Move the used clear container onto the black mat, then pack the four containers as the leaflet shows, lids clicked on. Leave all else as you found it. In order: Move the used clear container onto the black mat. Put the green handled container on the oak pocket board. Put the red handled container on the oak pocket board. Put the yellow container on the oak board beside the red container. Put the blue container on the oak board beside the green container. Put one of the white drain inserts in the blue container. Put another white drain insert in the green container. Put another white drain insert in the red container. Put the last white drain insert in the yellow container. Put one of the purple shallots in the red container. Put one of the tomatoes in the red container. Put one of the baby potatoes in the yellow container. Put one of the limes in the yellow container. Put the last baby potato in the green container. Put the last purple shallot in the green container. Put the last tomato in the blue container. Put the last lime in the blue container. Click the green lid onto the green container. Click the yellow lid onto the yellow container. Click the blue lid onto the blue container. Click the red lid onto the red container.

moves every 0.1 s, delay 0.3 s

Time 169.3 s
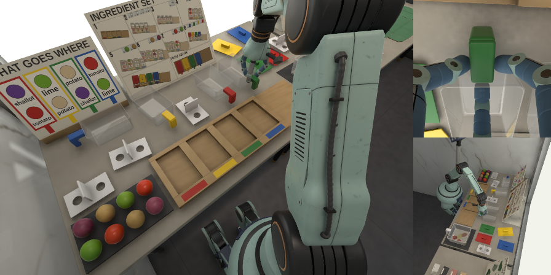C558 R544623398500600500401500484025t500479647i519511647m483509647e542532316 E471557

Rt500520491i476486486m520489486
Rt500524489i471483482m525486482
Ri473483482
Rt500521489
R500498500
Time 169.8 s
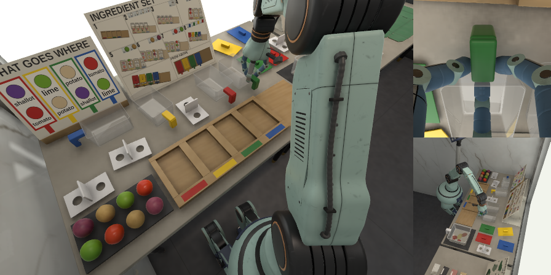C558 R544623398500600500401500484019t500482646i517511646m487507645e542532316 E471557

R500487500
R499474500
R499462501
R499456501t500523487i471480479m526485480
R500463500t500526485i469478476m529483477
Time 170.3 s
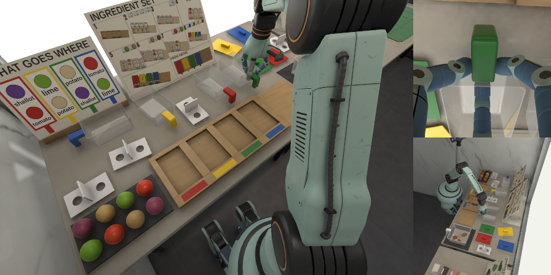C558 R544618398500600500401500484019t500482646i517512646m488507645e542530315 E471557

R501474499t500528482i466477471m531482473
R501486499i466477472m531482474
R500496500
Rt500528483i466476472
hold
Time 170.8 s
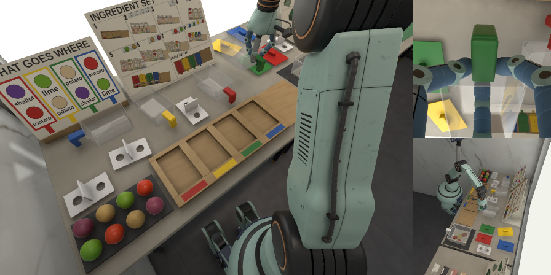C558 R544601398500600500401500484018t500483645i516512646m488507645e543528312 E471557

R500500498
R499501486
R497502473
R495501460
R494500452
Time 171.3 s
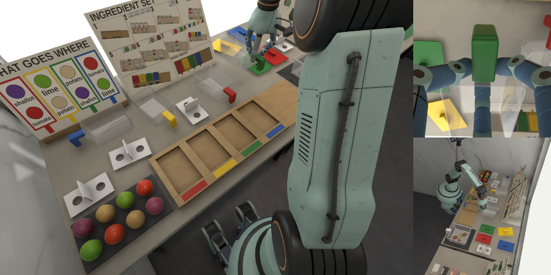C558 R544601395500600500401500484018t500483645i516512646m488507645e542526309 E471557

R494500450
R495501450m531483475
R496502450500500501500i467475471
R496501448
R495500448
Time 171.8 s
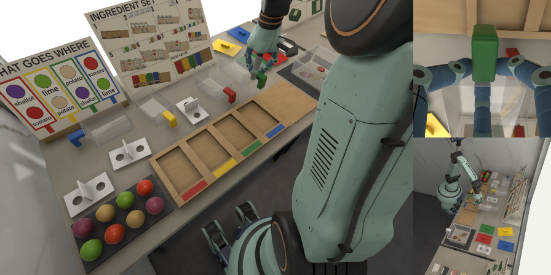C558 R541602370500600501401500484018t500483645i516512646m488507645e540514287 E471557

R495500448
R495502448
R496506449499500501500
R496515453
R497522459i467475471m530484476
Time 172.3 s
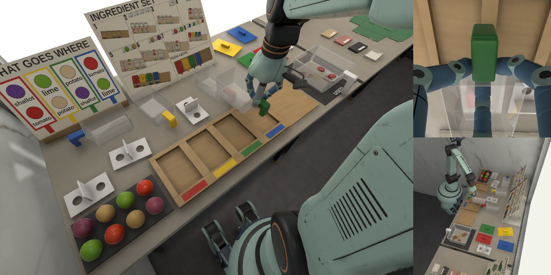C558 R538603342499600501401499484018t500483645i517511646m489507645e541508260 E471557

R499524475
R499522489
R499513497
hold
hold
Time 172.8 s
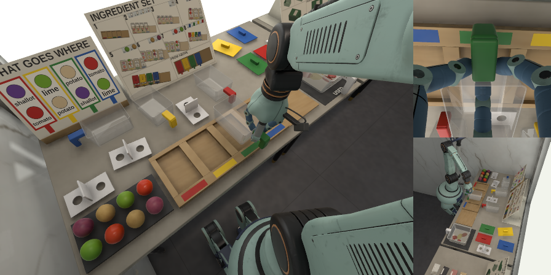C558 R537614324498600501401498484018t500483645i517511646m489507645e542508248 E471557

hold
R499506501501502501500
R497512502501503501500t500522488i472481480m523487484
R498513501t500508497i490492495m508495496
R499512499t500499500i501500500m499500500
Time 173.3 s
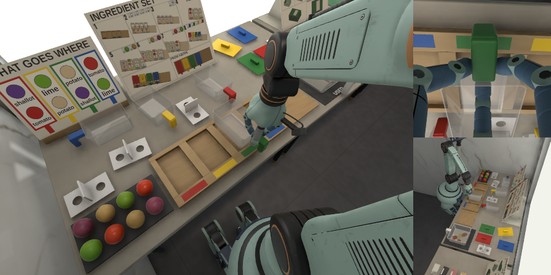C558 R537616324498600501401498485018t500483645i517511646m489507645e542508249 E471557

R500507499t500497500i503501500m498502500
Rt500495499i504502499m497502499
Rt500489500i509504500m487508500
Rt500489501i509503500m487507501
Rt500494501i505501500m490505501
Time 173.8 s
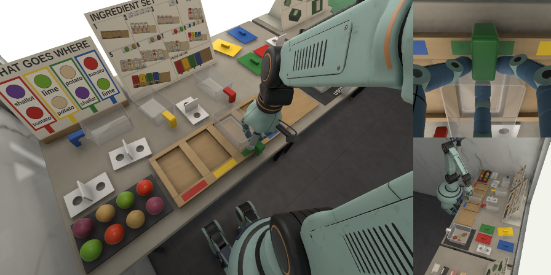C558 R536621324497600501401498487025t500479646i520513646m486509645e542508253 E471557

hold
R500498500i499499500
R500489502
R500478506
R499474520
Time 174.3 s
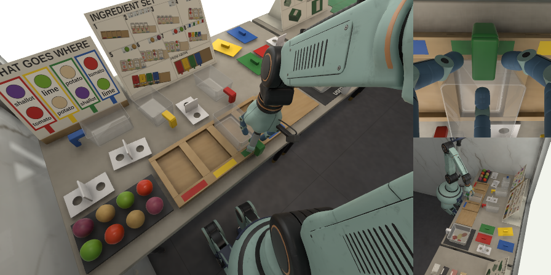C558 R536621324497600501401498487045t500470646i527516646m474515646e542508252 E471557

R498476535500499499500t500499500i501500500m499500500
R497486545499498499500
R495495549499498499500
R493499550500498499500
R491500549500498499500t500499500i501501500m499501500
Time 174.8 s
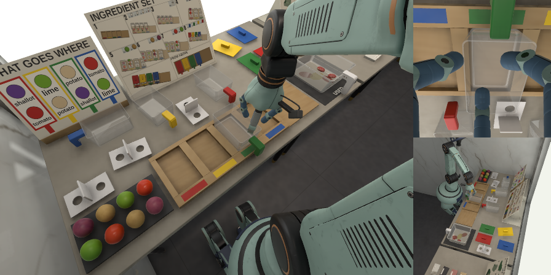C558 R535609338498600501401498485045t500469647i527515646m474515646e541508260 E471557

R487501548
R483503546501499500500
R478502543
R475502540501499500500
R479504530
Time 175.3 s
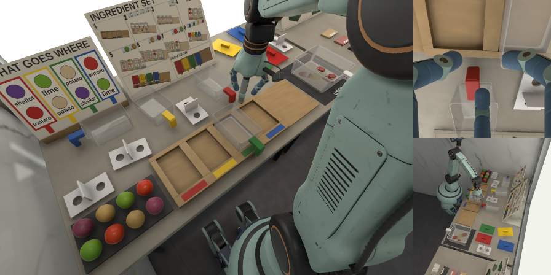C558 R529609364500600499402500482048t500468647i528516646m473516646e538514285 E471557

R486506520
R492504510
hold
hold
R500500500500500500500
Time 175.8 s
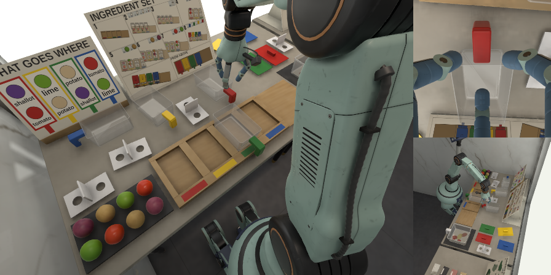C558 R520611379500600500402500481048t500468647i528516646m472516646e535520298 E471557

R500500500
R500501500t500501500
R500508500t500504499i495497499m505497499
R500516501t500501500i500500501m499500500
R499520501t500504499i495497499m505497499
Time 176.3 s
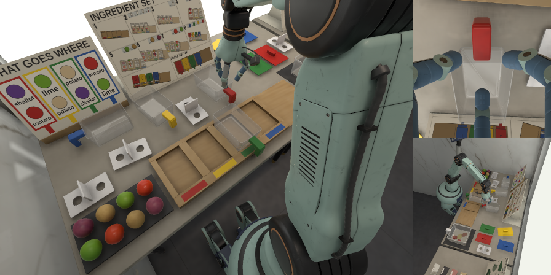C558 R520611379500600500402500481048t500468647i528516646m472516646e535520299 E471557

R499521501t500503501i497498501m503498501
R499518500t500504500i496498500
R499513499t500504501i497498501m503498501
R500507499t500505500i496497500m504497500
Rt500505500i495497500m505497500
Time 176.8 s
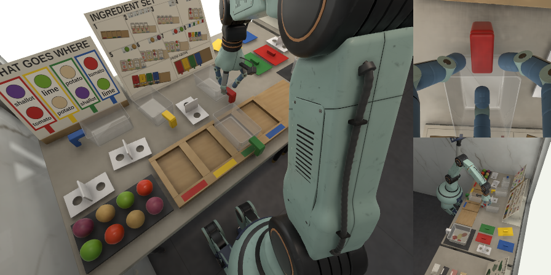C558 R520621380500600500402500481037t500473647i523513647m477513647e534522302 E471557

Rt500505500i495497500m505497500
Rt500505500i495497500m505498500
Rt500500499i499500500m505497500
Rt500499499i500500499m505497500
Rm503498500
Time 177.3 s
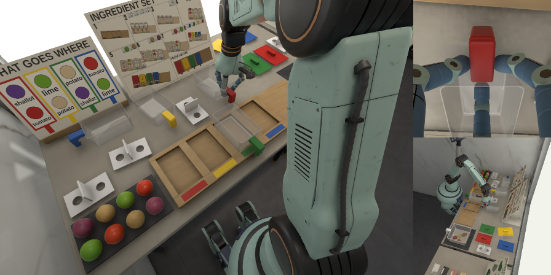C558 R520623379500600500402500481026t500479647i519511648m483510647e534523303 E471557

Rt500514495i483490491m514492492
Rt500523489i472484483m524486482
Rt500524489i472483482m525486481
Rt500522489
Rm523487483
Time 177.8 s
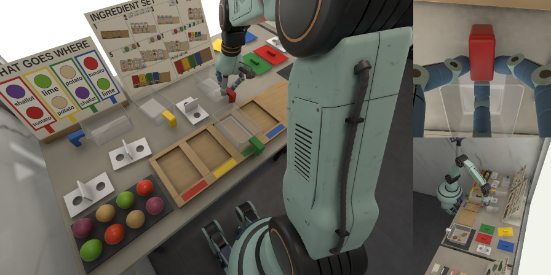C558 R520623379500600500402500481019t500481646i516511646m488507646e534523303 E471557

R500498500i474482482
R500487500
R500474500
R501462500
R501457500t500522488i473480481m525486482
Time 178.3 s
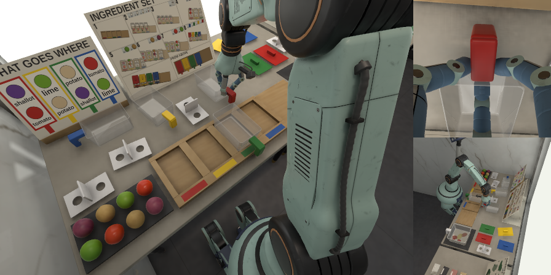C558 R520621379500600500402500481018t500481646i515511646m488507646e534522302 E471557

R500463500t500525486i470479477m528485478
R500474500t500528483i467477473m531483474
R500486501t500529482i466476471m532483472
Rm532483473
Rm531483473
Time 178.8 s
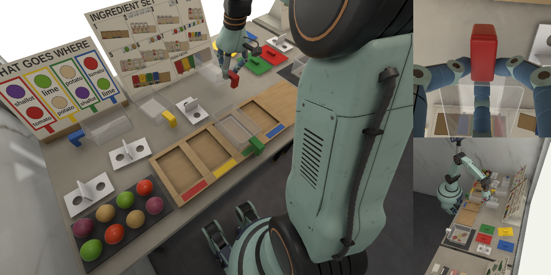C558 R520602379500600500402500481018t500481646i515511646m488507645e535519296 E471557

hold
R500500498
R499500487
R496499475
R494499462
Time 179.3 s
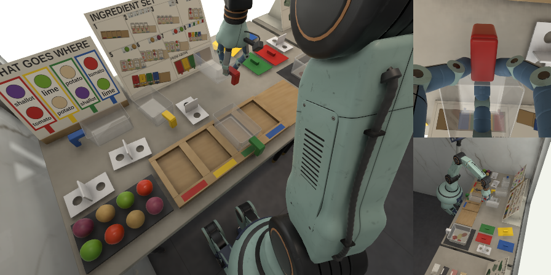C558 R520601379500600500402500481018t500482645i515511646m489507645e535519296 E471557

R494500453500500501500
R494500448
R493500448
R492500449500501500500
R491500449i467475471m531484474
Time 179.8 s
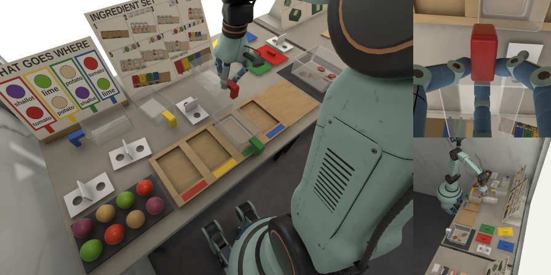C558 R517601358499600500402499482017t500482645i515511646m489507645e538511278 E471557

R488499450499501501500
R485499450
R484499451
R483498451499500501500
R480498451
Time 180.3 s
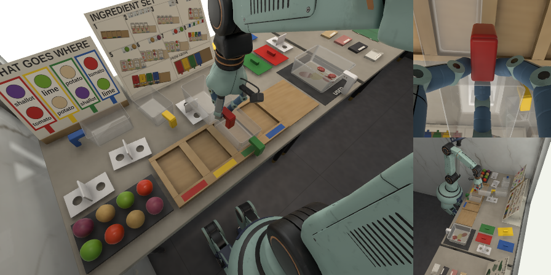C558 R511601330499600501401499483017t500482645i515511646m489507645e547508256 E471557

R478499454499501501500
R475503456
R475509457
R478519462499500501500i467474470m530484475
R482527470499500502500
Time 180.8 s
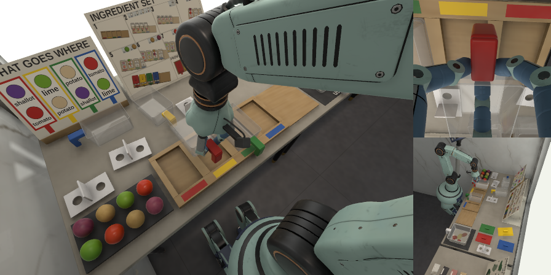C558 R499601304499600501401499484017t500482645i515511646m489507645e562509250 E471557

R488528482
R494523493
R498513498
R500504499
R500500500
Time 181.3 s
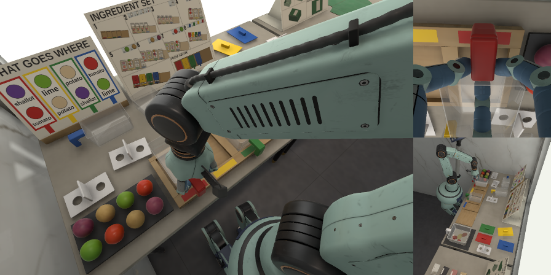C558 R492614290498600501401498484017t500482645i515511646m489507645e562509258 E471557

hold
R499501500
R499506501501501500500i467473470m530485476
R499512501501501499500t500523487i474478479m524488483
R499513500501501499500t500508497i490492495m509496496
